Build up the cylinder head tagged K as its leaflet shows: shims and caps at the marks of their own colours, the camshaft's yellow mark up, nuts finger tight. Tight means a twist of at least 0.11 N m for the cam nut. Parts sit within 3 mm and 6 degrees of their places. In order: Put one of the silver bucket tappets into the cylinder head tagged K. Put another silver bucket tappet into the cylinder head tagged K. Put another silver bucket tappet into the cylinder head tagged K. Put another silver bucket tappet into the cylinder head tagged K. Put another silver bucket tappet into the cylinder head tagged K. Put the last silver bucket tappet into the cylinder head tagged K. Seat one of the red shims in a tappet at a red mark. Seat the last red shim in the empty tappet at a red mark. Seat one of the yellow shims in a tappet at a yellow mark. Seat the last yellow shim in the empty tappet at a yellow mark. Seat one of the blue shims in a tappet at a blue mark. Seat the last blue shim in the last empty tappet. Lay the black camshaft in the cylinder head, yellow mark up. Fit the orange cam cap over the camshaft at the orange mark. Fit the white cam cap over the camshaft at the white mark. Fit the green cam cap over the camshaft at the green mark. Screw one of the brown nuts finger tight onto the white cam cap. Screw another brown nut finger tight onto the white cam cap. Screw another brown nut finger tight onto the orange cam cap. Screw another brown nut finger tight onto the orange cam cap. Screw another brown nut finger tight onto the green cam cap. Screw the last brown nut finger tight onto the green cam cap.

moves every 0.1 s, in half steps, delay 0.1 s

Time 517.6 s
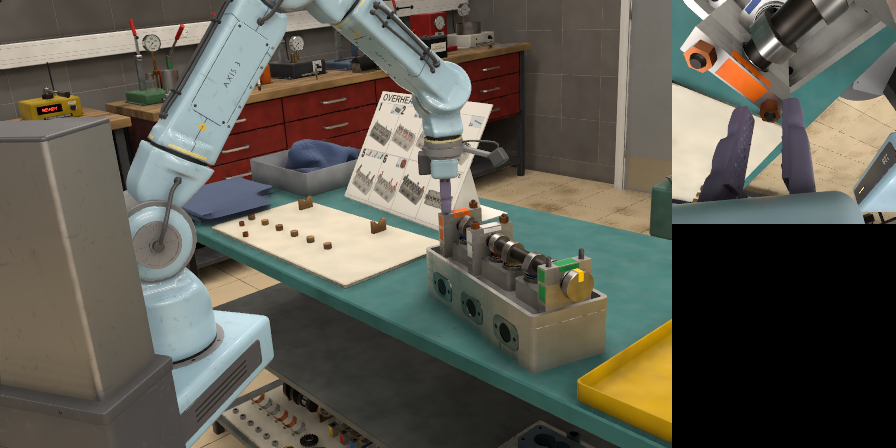C518 R537592537500600500486500401023e478491510

R499502504
hold
hold
hold
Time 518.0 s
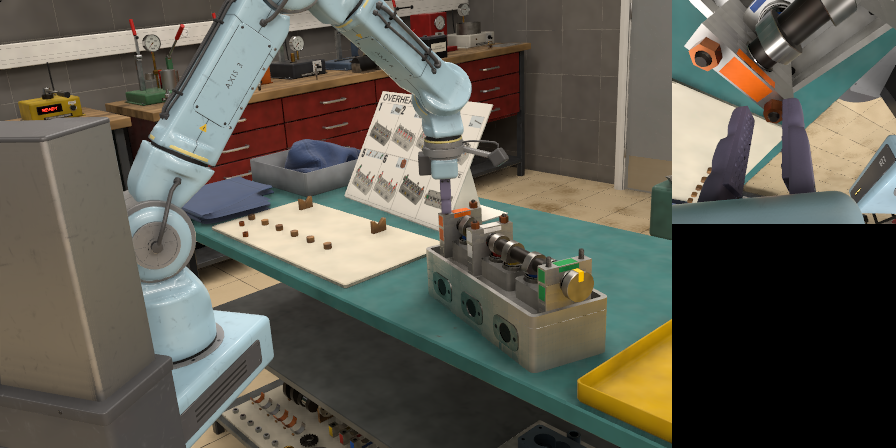C518 R536592538500600500487500401023e479491509

hold
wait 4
R500502500500500500492
R500504500500500500477
hold
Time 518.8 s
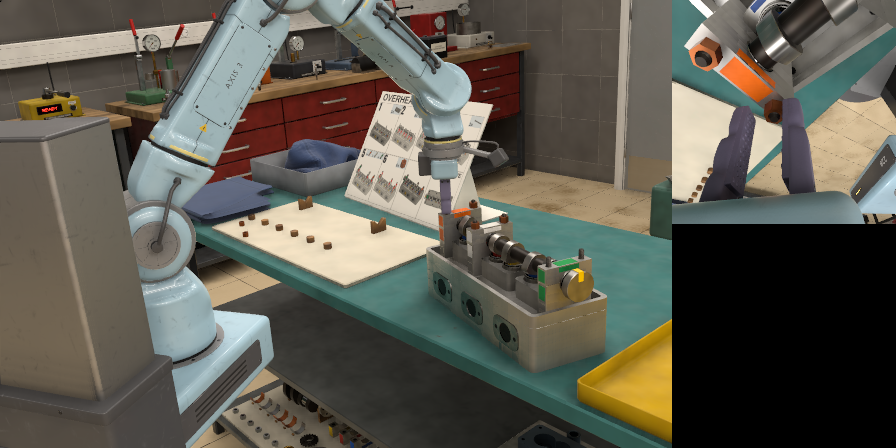C518 R536592538500600500487500401013e479491509

hold
hold
hold
hold
R500502500500508500500
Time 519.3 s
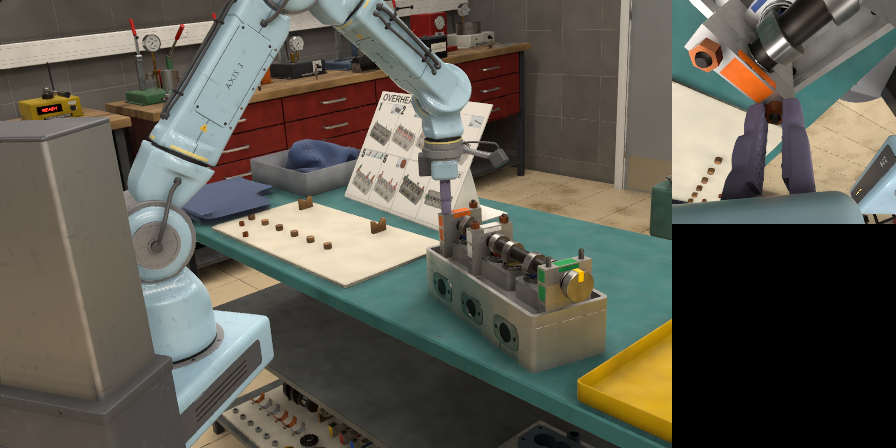C518 R536592538500600500487500401012e479491509

R500502500500518500500
R500502500500526500500
R498502499500534500500
R497502500500544500500
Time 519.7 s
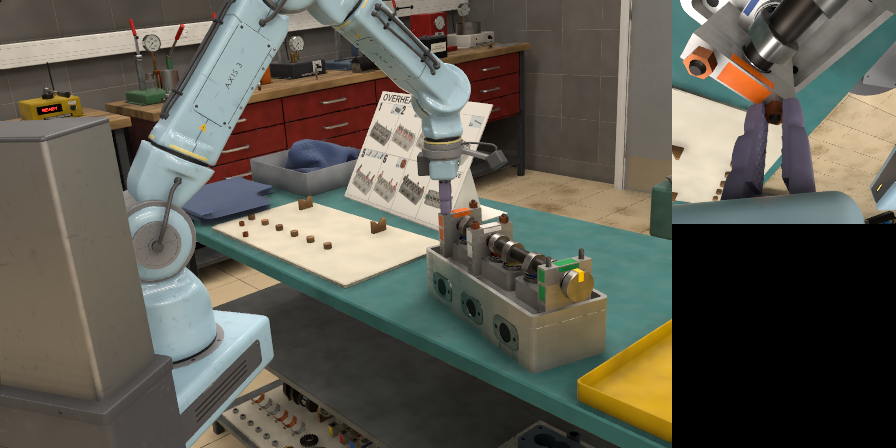C518 R536592538500600500469500405012e478491510

R497502500500552500500
R497502500500556500500
R497502500500556500500
R499502502500556500500
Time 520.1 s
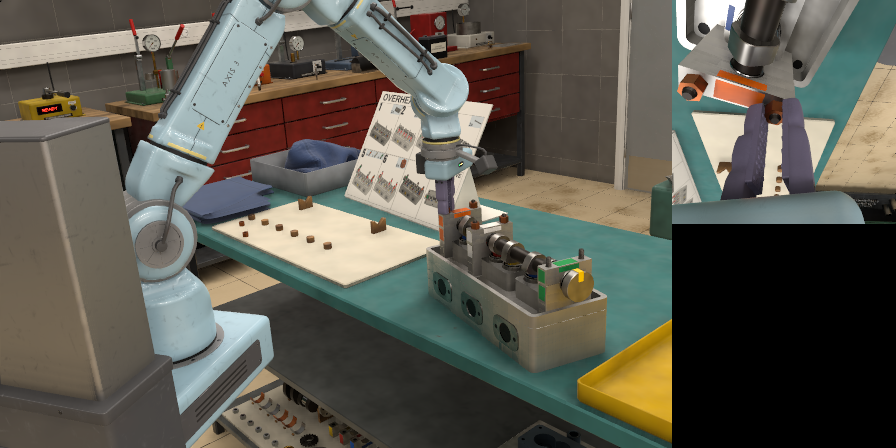C518 R536592538501600500434500425012e476491513

R499502502500554500500
R499502502500554500500
R499502502500556500500
R500502503500556500500
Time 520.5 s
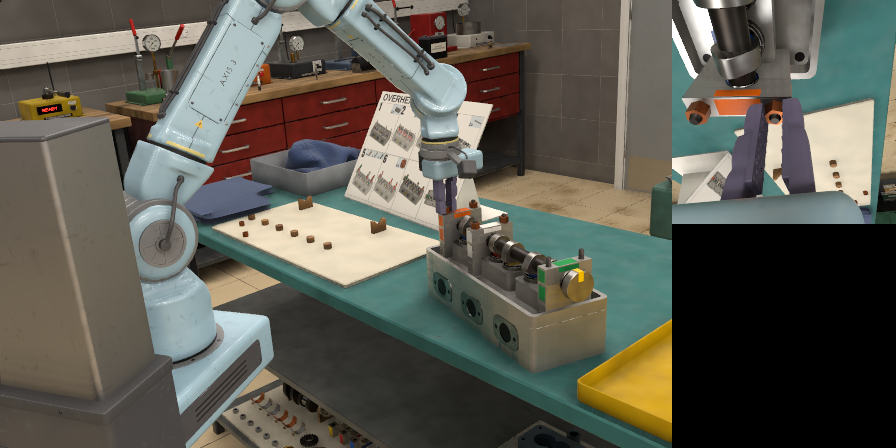C518 R535592539501600500410501457012e474491517

R500502503500554500500
R500502503500556500500
R500502503500556500500
R500500503500554500500
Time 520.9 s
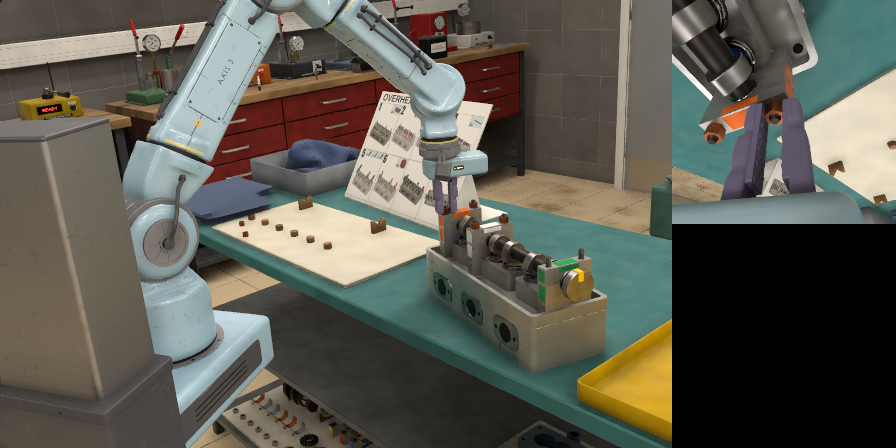C518 R535592539500600500400500492012e473492520

R503500503500556500500e491506524
R503500503500556500500e491508526
R503500503500554500500e492508522
R503500503500554500500e493508521
